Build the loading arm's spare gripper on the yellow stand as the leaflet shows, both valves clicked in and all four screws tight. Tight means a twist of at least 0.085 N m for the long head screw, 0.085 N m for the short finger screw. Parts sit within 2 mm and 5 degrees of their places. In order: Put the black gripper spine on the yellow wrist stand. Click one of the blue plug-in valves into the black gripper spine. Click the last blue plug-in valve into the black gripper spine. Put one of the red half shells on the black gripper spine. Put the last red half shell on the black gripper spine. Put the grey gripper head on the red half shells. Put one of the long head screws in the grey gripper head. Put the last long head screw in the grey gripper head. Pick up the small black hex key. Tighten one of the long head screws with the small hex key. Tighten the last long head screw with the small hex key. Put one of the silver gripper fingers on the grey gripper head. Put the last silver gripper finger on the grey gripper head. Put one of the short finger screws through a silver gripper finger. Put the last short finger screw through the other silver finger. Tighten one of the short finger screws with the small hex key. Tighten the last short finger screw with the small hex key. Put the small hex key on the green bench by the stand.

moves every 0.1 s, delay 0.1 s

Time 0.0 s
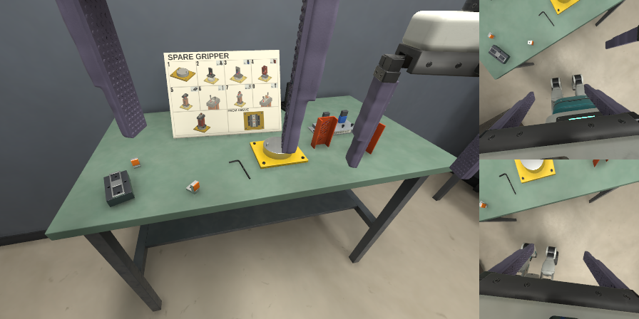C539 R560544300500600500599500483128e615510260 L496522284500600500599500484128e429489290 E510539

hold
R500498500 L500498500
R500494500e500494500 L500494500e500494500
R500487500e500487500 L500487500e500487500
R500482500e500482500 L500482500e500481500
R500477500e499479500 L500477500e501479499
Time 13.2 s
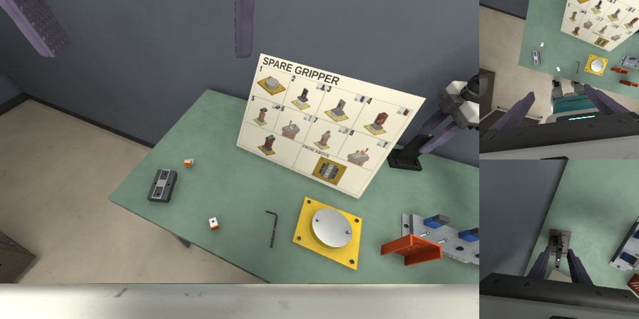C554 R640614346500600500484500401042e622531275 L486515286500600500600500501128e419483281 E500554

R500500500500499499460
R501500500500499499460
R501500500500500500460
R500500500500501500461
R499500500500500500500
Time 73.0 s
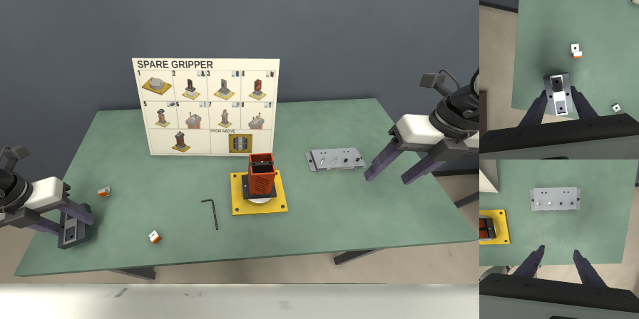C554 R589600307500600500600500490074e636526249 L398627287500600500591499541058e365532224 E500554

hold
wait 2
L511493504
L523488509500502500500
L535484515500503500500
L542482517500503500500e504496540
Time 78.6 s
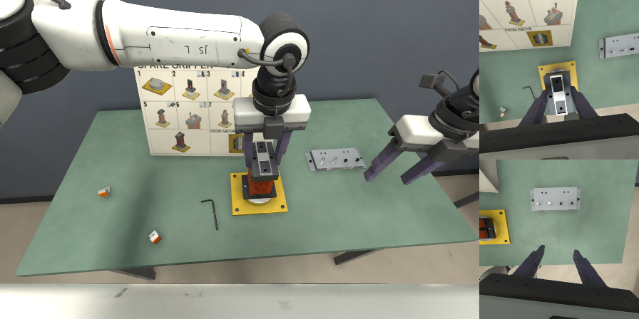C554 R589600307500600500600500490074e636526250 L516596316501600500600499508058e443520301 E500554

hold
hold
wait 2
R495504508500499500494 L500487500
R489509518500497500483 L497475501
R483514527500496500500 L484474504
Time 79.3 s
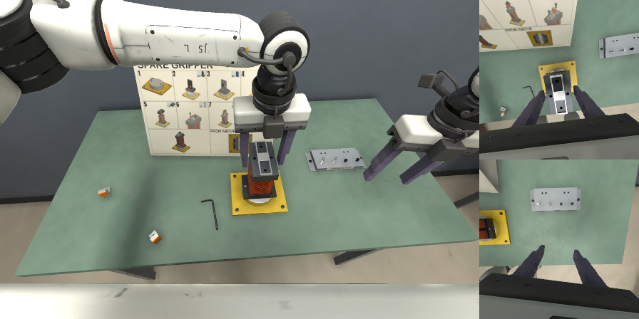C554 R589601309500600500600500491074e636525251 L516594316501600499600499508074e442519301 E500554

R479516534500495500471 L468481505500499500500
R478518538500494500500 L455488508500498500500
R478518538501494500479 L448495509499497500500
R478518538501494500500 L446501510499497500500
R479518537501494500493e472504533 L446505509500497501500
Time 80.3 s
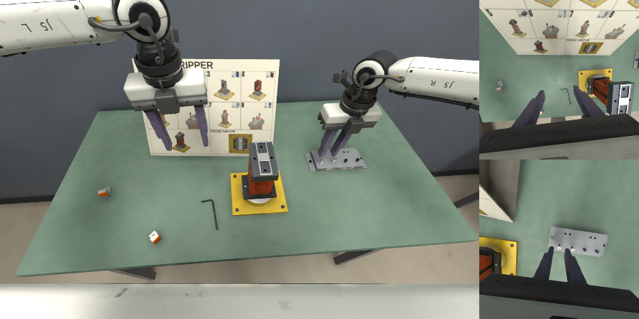C554 R569619341500600499600500508027e612530284 L469589324501600500599499515074e401518289 E500554

L448507507500497501500e470507477
L448508508500497501500e473508477
L448509508500497500500e476506477
L448508508500497500500
L450506508500497501500
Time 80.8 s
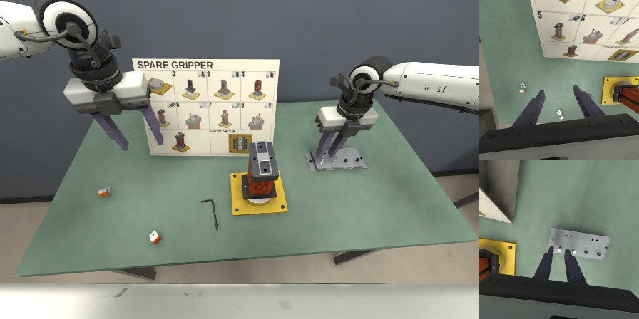C554 R568622341500600500600500509027e612531285 L440593328501600500598499521074e385522275 E500554

L454506507500498501500
L460506506500498501500
L470505504
L481503502501499501500
L491502501
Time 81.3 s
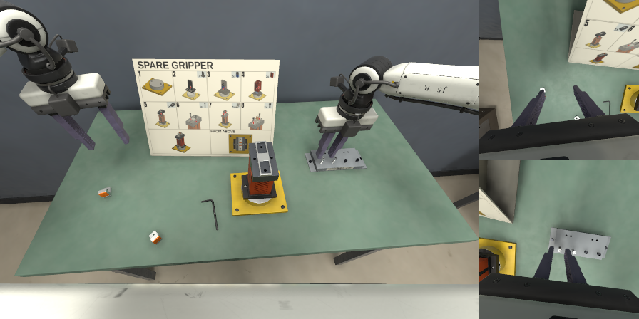C554 R568622341500600500600500509027e612531285 L417597331501600500597499525074e378525266 E500554

hold
L500500501
hold
hold
hold
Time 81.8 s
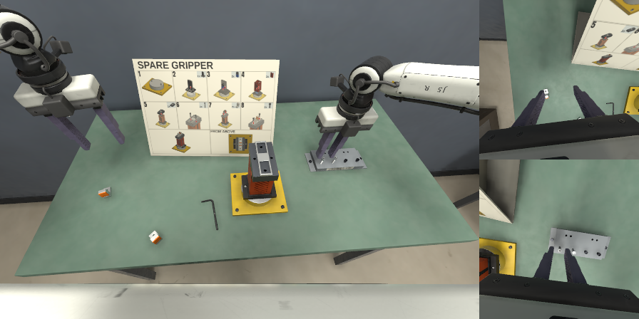C554 R568622341500600500600500509027e612531285 L414597331500600501597500525074e377525265 E500554

R500506500
R501512499
R502513498500501500500
R502509498
R501505499
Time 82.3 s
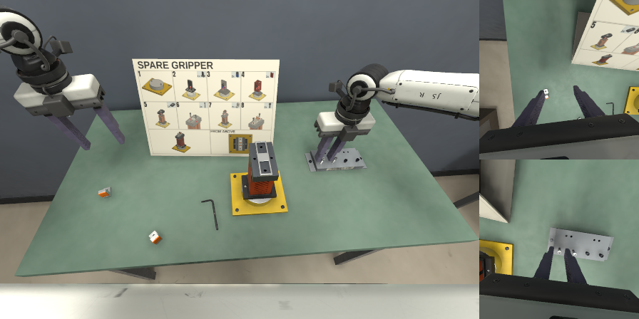C554 R569626340500600500600500508027e612533285 L414597331500600501597500525074e377525265 E500554

hold
hold
R500500500501500500472
hold
hold
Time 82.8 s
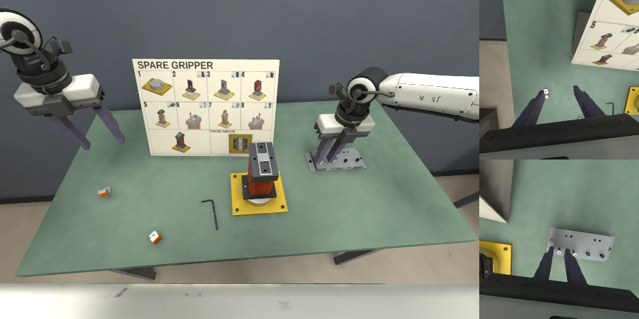C554 R569627340500600501600500508027e612533285 L414597331500600501597500525074e377525266 E500554

hold
hold
hold
R500498500
R500491500
R499484500
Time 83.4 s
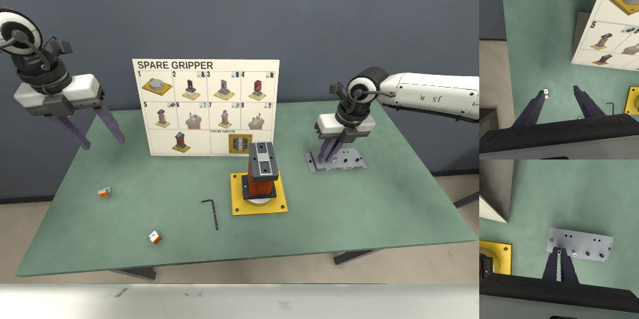C554 R569626340500600501600500508008e612533284 L414597331500600501597500525074e377525266 E500554

R500483499
R501486499
R501492499
hold
hold
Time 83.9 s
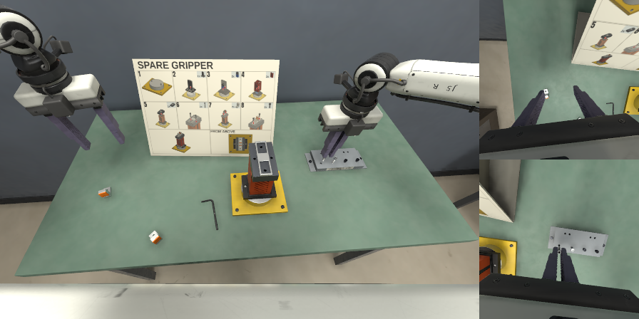C554 R569619340500600501600500508008e614530283 L414597331500600501597500525074e377525266 E500554

hold
R492493497
R483483492
R474473488
R469467485
R467464483
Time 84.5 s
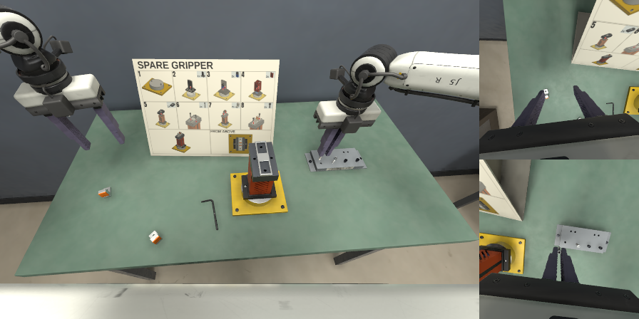C554 R562613337500600501600500508008e613527284 L414597331500600501597500525074e377525266 E500554

R467464482e489480506
R466463482e488479506
R466462482e487481506
R466463482e486481506
R465465482e481481508
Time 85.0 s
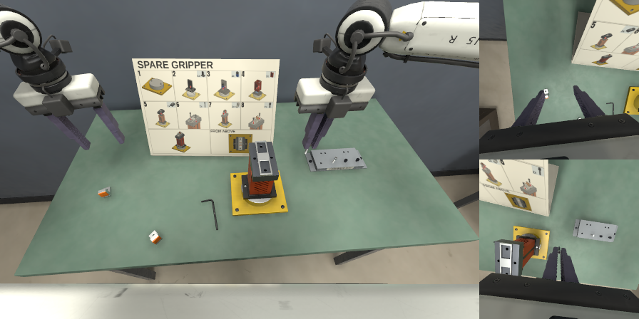C554 R544592327500600502600500508008e607517287 L414597331500600501597500525074e377525266 E500554

R463468482e479481508
R464473482499499501500
R469485485
R475498489
R484508493 L500500500
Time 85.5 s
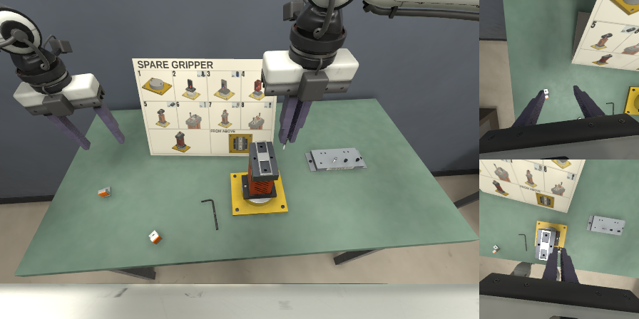C554 R526577318500600501600500508008e596508291 L414597331500600501597500525074e377525266 E500554

R493512497
R499509500
hold
hold
hold
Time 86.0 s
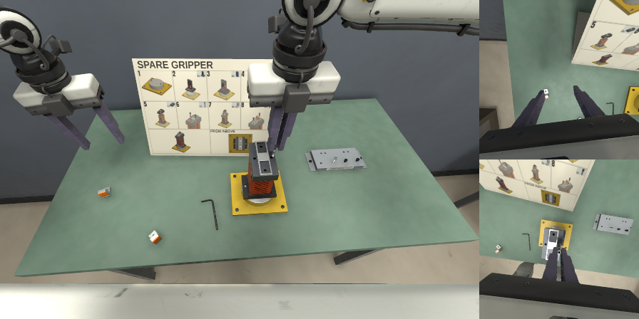C554 R522581316499600500600501508008e593509293 L414597331500600501597500525074e377525265 E500554

R500500500
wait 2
R499501500
R499502500501501499500
R499503500
R499503500
R499503499
R500503500
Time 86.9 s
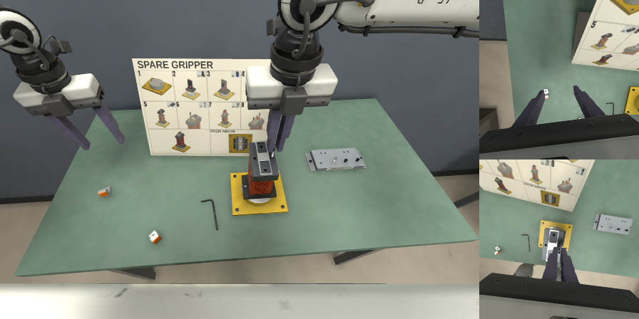C554 R521582316500600501600500508008e593509293 L414597331500600501597500525074e377525265 E500554

R500503500
R500503500
R500503500
R501504500
R501505500
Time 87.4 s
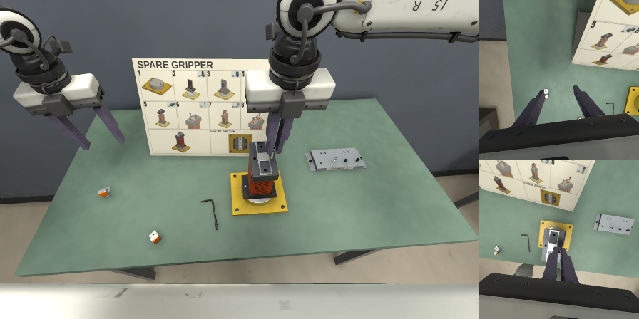C554 R521583316500600501600500507008e592510293 L414597331500600501597500525074e377525265 E500554

R500504500
R499504500
R499505500
R499505500
R500505500
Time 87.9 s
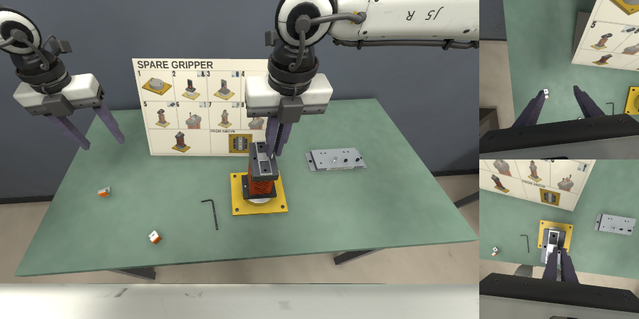C554 R521586316500600501600500508008e592511294 L414597331500600501597500525074e377525265 E500554

R500505500
R500505500
R500505500
R500505500
R500505500
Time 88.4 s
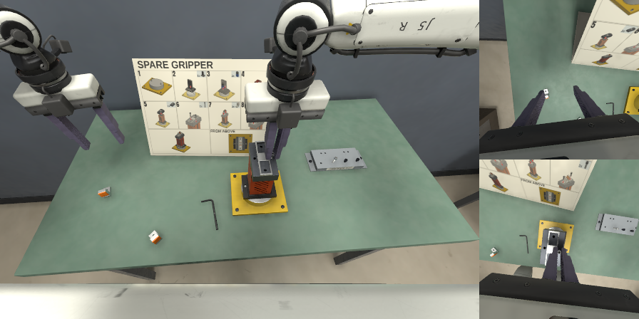C554 R521589316500600501600500508008e592513294 L414597331500600501597500525074e377525265 E500554

R500504500
R500504500
R500500500
hold
hold
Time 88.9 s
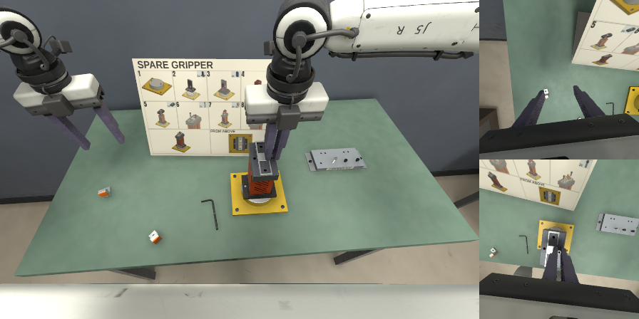C554 R521590316500600501600500508008e592513294 L414597331500600501597500525074e377525265 E500554

hold
hold
hold
R500500500500500500516
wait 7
R502490501
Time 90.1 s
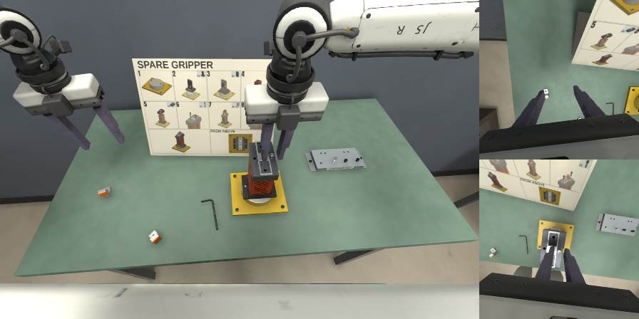C554 R521590316500600501600500508024e592513294 L414597331500600501597500525074e377525265 E500554

R506482502500503500504
R521486508500511500500
R535496514500518500500
R541510516500521500500
R540521516500521500500
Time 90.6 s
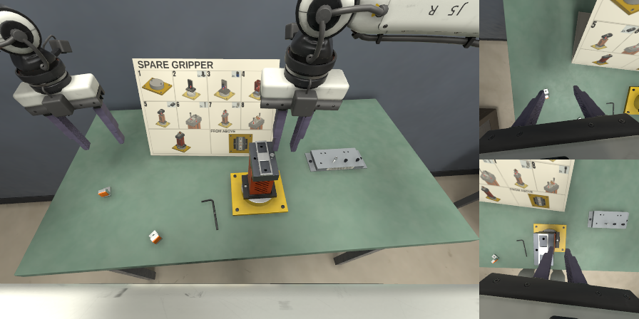C554 R529585319500600502600500492028e599512291 L414597331500600501597500525074e377525266 E500554

R539528517500520500500
R538528519500520500500e518512490
R539528519500520500500e516510490
R540527518500520500503
R541528516500520500500
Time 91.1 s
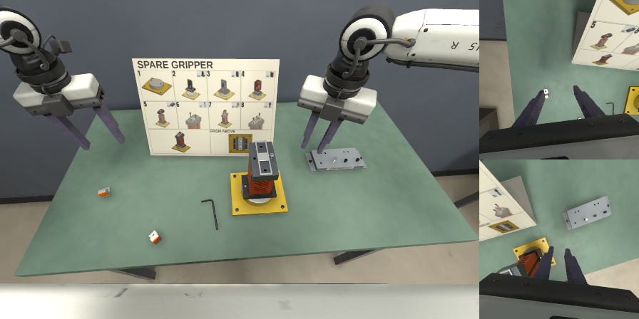C554 R551598329500600501589501455028e610519285 L414597331500600501597500525074e377525265 E500554

R540528516500520500500
R539528516501520500500
R538527515501519500497
R533524513500516499500
R525520511500512499500
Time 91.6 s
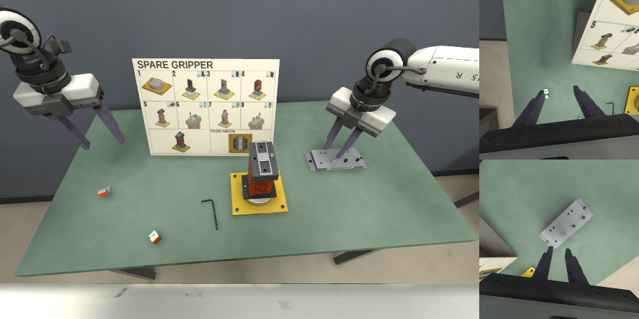C554 R572613338500600501566501425031e617526280 L414597331500600501597500525074e377525265 E500554

R513517507501507500507
R505513503501503500500
R501507501
hold
hold
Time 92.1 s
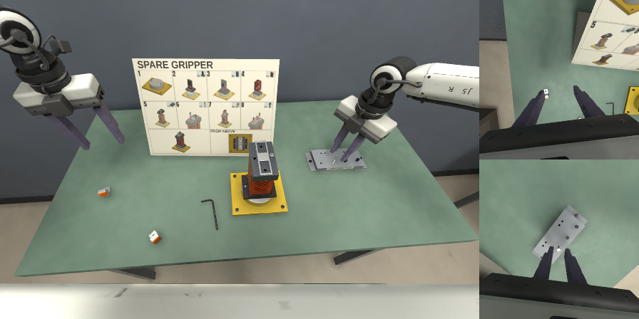C554 R579622341500600501557501418028e617530280 L414597331500600501597500525074e377525265 E500554

hold
R500500500
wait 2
R500505500
R499510500
R499510500499500500500
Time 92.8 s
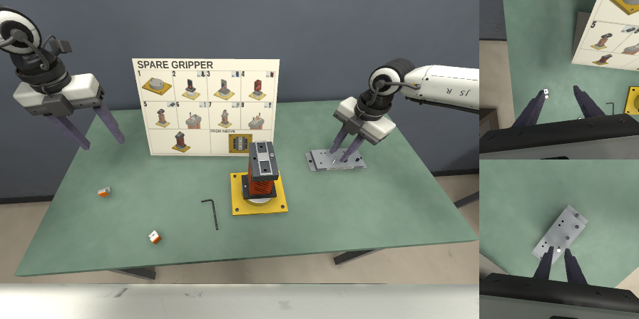C554 R579623341500600501557501418028e617531281 L414597331500600501597500525074e377525266 E500554

R499507500
R499504500
hold
R500500500
R500500500500500500472
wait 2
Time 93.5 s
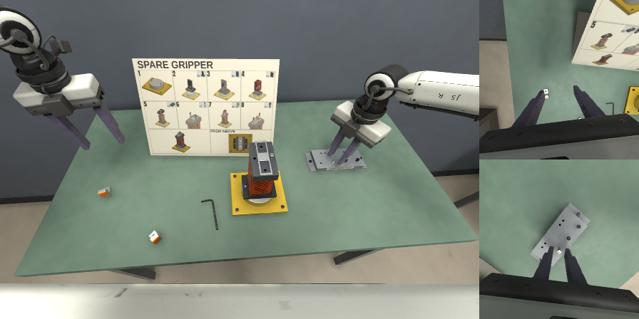C554 R579626341500600500557500418028e616532282 L414597331500600501597500525074e377525265 E500554

hold
hold
hold
R500499500
R499492500
